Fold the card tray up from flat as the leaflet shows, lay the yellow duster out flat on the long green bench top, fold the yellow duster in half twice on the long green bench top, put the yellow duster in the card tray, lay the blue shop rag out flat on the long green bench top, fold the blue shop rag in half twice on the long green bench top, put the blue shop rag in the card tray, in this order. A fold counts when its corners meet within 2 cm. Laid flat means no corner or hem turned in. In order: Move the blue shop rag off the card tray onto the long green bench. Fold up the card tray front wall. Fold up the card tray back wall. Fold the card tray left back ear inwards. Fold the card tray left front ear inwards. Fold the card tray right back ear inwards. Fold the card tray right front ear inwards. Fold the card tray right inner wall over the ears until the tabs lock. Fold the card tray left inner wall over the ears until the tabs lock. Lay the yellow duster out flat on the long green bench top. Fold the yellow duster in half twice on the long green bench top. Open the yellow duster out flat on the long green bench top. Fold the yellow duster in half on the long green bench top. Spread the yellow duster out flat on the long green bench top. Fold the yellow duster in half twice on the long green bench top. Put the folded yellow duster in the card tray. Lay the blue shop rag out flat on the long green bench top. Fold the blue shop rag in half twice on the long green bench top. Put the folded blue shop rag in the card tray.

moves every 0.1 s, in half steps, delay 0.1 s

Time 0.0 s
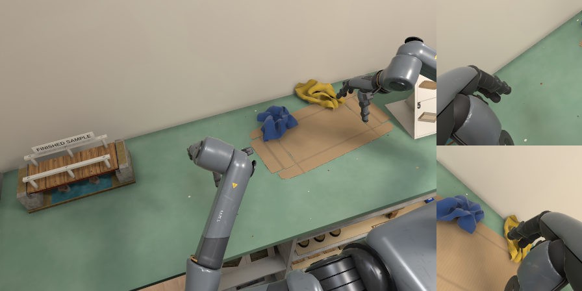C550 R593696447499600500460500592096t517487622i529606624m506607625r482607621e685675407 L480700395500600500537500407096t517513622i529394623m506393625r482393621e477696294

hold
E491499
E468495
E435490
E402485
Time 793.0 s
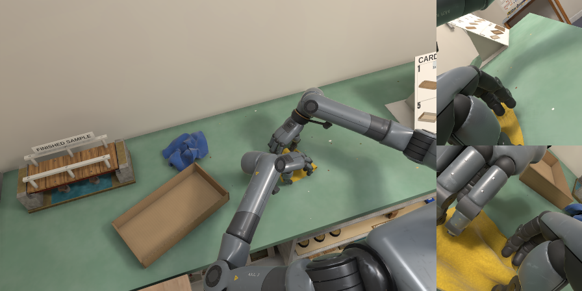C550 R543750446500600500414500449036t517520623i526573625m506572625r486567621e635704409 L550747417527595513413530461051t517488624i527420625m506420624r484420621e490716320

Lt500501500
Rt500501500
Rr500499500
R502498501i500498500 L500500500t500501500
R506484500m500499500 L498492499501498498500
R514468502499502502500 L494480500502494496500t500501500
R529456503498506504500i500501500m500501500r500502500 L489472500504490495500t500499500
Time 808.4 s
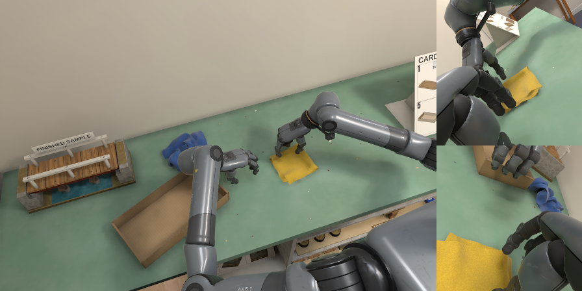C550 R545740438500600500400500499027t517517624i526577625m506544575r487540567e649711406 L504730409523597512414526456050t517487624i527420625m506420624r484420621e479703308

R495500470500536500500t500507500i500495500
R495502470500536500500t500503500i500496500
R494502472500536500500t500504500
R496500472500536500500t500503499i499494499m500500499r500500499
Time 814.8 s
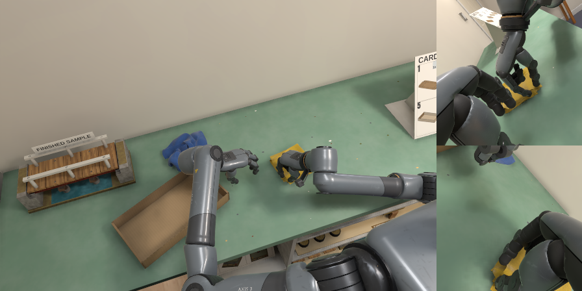C550 R543748419499600502438498578004t517531624i525561625m506544575r487540567e644728389 L504730409523597512414526456050t517487624i527420625m506420624r484420621e479703308

R508482508503494503500
R510480508505492504500
R510480506503494503500
R510482506503494503500
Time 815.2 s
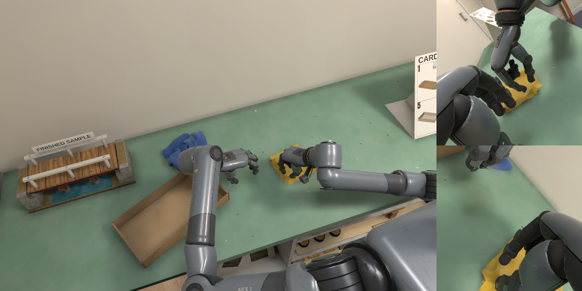C550 R544745421496600504435495575004t517531624i525561625m506544575r487540567e646727390 L504730409523597512414526456050t517487624i527420625m506420624r484420621e479703308

R508484508
R507488505502496501500
R503490503502496501500
hold
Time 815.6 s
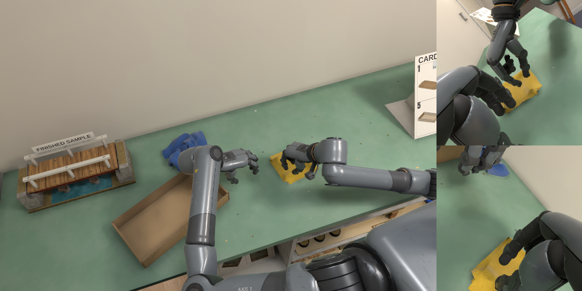C550 R546741422494600505432492573004t517531624i525561625m506544575r487540567e649726391 L504730409523597512414526456050t517487624i527420625m506420624r484420621e479703308

hold
hold
R516496504500494500500 L502504510501502498500
R531494509500486500500 L504508521502502494500
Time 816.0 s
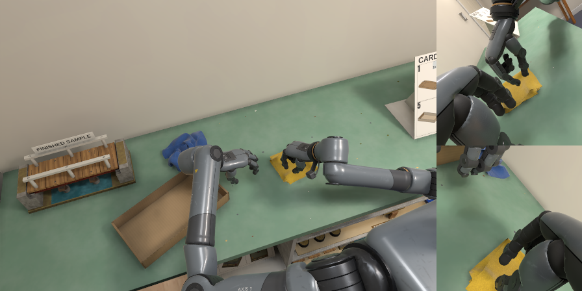C550 R546741422494600506431492572004t517531624i525561625m506544575r487540567e649726391 L504730409523597512414526457050t517487624i527420625m506420624r484420621e479703308

R546490515500478500500 L509512532504504491500
R553488518499474502500 L510514539504506491500
R555488519499472502500 L508516542504506491500
R552490515499472502500 L507516542505504489500
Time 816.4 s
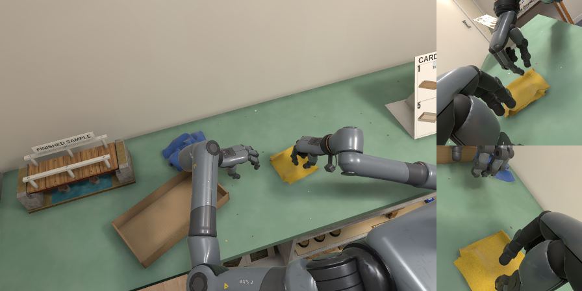C550 R556738426492600505420491560004t517531624i525561625m506544575r487540567e660724392 L506733417529595513414532460050t517487624i527420625m506420624r484420621e481705315

R545492512501472503500 L507516542506504490500
R539496510502472505500 L508516542506506490500
R536498506502472505500 L508514542505506489500
R534500506502472505500 L509514541505506489500
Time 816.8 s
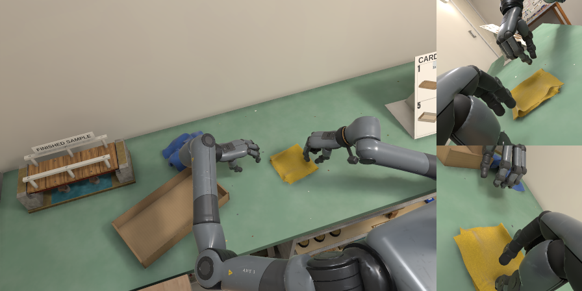C550 R565737428489599504410488541004t517531624i525561625m506544575r487540567e673720391 L508737426538591516416541465050t517487624i527420625m506420624r484420621e486707326

R528500505502474505500e544472499 L510514539506504492500
R524500504502478505500 L507514535505504493500
R520500504500484504500 L504510528502502494500
R516500504498488504500 L505506519502502494500
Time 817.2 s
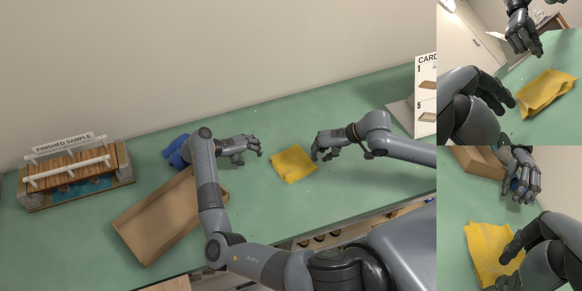C550 R571737429484599504404484524004t517531624i525561625m506544575r487540567e682714390 L510740434545588517418548470050t517487624i527420625m506420624r484420621e491707336

R508500501499494502500 L503504508
hold
hold
R500500500
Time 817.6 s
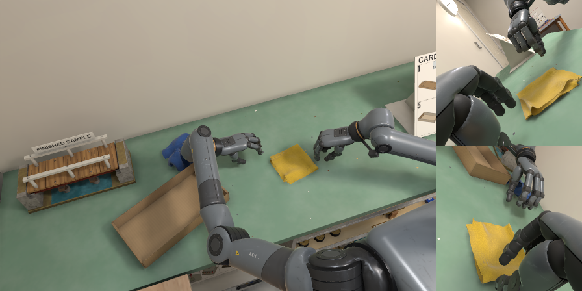C550 R572737429483598503404483520004t517531624i525561625m506544575r487540567e684712390 L511740436547587517418550471050t517487624i527420625m506420624r484420621e492706339

R499500502t500503500i499496500 L502500501t500497500i500503500m500502500r500503500
R494502510500496500500t500506500i499494500 L511500500t500491500i499509499m500508500r501508500
R488504519500492500500 L520498498499498502500t500488500i499513499m500512500r501512500
R481504529500490500500t500505500i499493500 L531498493t500489500i499512500m500512500r501512500
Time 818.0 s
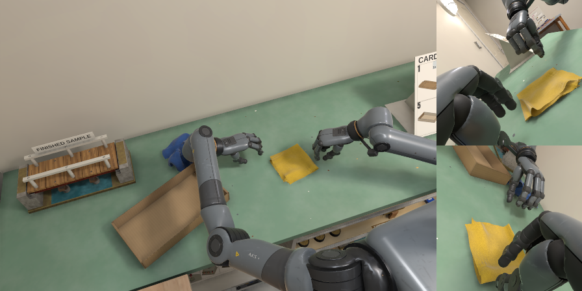C550 R571737431483599502403483518000t517535624i524557625m506544575r487540567e684712391 L512740436546587517418549471040t517482624i526426625m506425624r485425621e492707339

R475504535500488500500t500505500i499494500 L540498493499498502500t500492500i500504500m500505500r500505500
R473506539500488500500t500504500 L544498494499498502500t500497500i500503500m500504500r500503500
R472508541500488500500t500502500i500497499 L544498494499498502500i500501500m500499500
R471510538500486500500t501504499i500494498m500500499r500500499 L544500494499498502500t500498499i500503500m500501500
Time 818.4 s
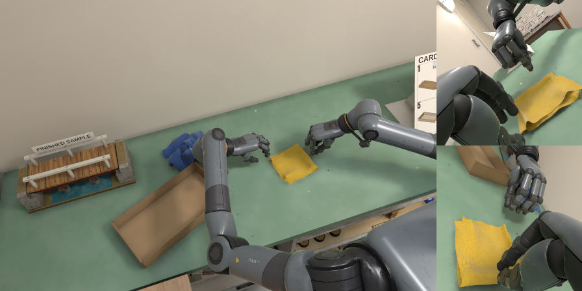C550 R566739439483599501402483510000t516539624i524552625m506544575r487540567e677711396 L520740434544588517418548469023t517473624i525434624m506433624r486433621e492710335

R471512533501486498500t501508497i499490496m500500497r500500497 L543502496499498502500t500499500i500501500m500501500r500501500e499508487
R468516530501488498500 L542506498500498500500t500498500i500501500m500501500
R469520528502488496500m500500497r500500497 L541510500t500494499i500503499m500502500
R474526522502490496500m500500497r500500497 L539514501t500499500i500501500m500501500
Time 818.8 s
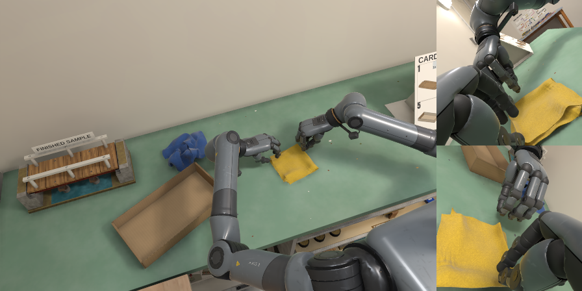C550 R559742446485599499401485500000t516540623i524549624m506544572r487540564e668709402 L530741434543588518418547467020t517472623i525436625m506434624r486435621e493712332

R479528513501494498500m500500497r500500497 L533514503500500500500t500501500i500499500
R485524509501496498500m500500497r500500497 L525512502
R489516506m500500497r500500497 L517508501
R493508501500498500500m500500497 L509504499
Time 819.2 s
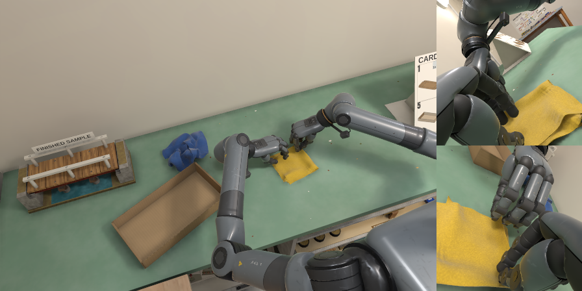C550 R555747449487599499401487495000t516540623i524549624m506544568r487540560e661709405 L536744434543589517418546467019t517471623i525435624m506435624r486435621e495715333

Rm500500497r500501498
Rm500500497r500501498
Rm500501498
R502502501m500501498r500501499
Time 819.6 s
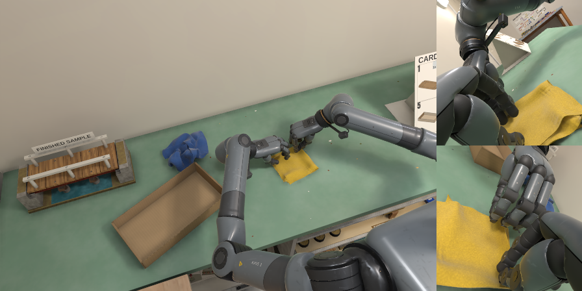C550 R555748449487599498401487494000t516540623i524549624m506544565r487541558e660710405 L537744434543589518418547467020t517472623i525435624m506435624r486435621e495715333

R502508501r500501499
R500514500r500501499
R501512498
R501510498
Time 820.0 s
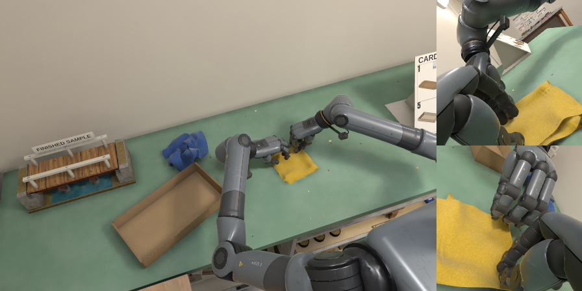C550 R555749449486599499401486494000t516541623i524550625m506545563r486542556e660710405 L537744434543588518418547467020t517472623i525435624m506435624r486435621e495715333

R500508500
hold
hold
L498502504
L497502507
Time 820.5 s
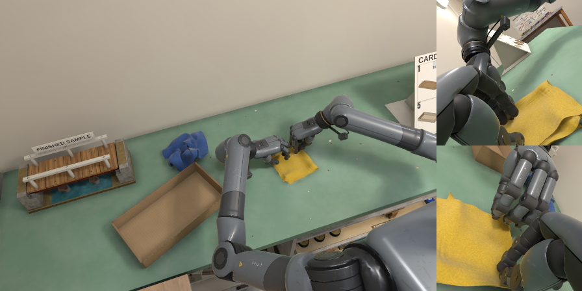C550 R555750449486599499401486494000t516541623i524550625m506545563r486543556e660710405 L537744434543588518418547467020t517472623i525435624m506435624r486435621e495715333

L495500513
L492500514
L492502514
L491504516
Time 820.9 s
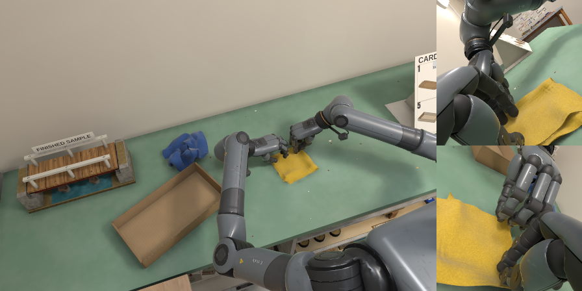C550 R555750449486599499401486494000t516542623i524550625m506545563r486543556e659710405 L535744436543588518418547468020t517472623i525435624m506435624r486435621e496714335

L493502517
R502506501 L494502515
L494504515
L494506515
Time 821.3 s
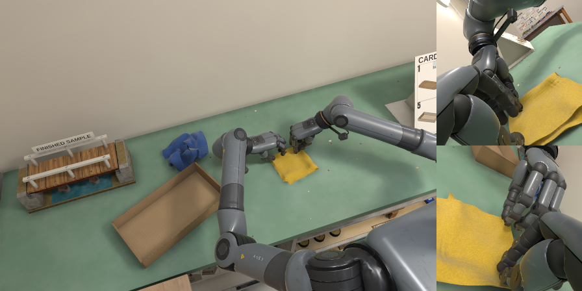C550 R555750449486599499401486494000t516542623i524550625m506545563r486543556e660710405 L534745439543588518418547467020t517472623i525435624m506435624r486435621e497713338

L495506513
L495506511
L497506507
L498504506
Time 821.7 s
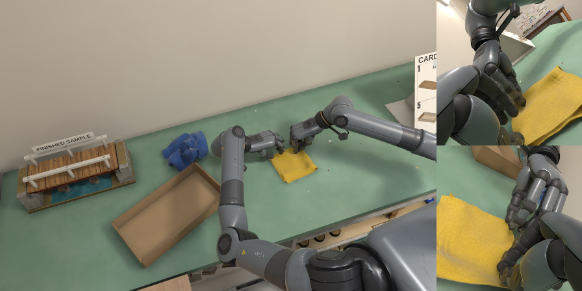C550 R555750449486599499401486494000t516542623i524550625m506545563r486543556e660710405 L533746442543588517418547467020t517472623i525435624m506435624r486435621e498712341

L498502504
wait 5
L499500502
hold
hold
hold
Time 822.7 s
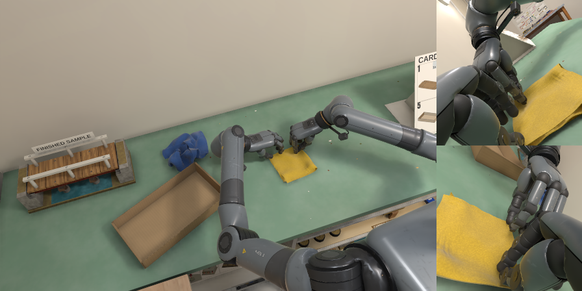C550 R555750449486599499401486494000t516542623i524550625m506545563r486543556e660710405 L533746443543588518418547467020t517472623i525435624m506435624r486435621e499712342

L499504502
L498508504
L498508504
L500506504
L500506504
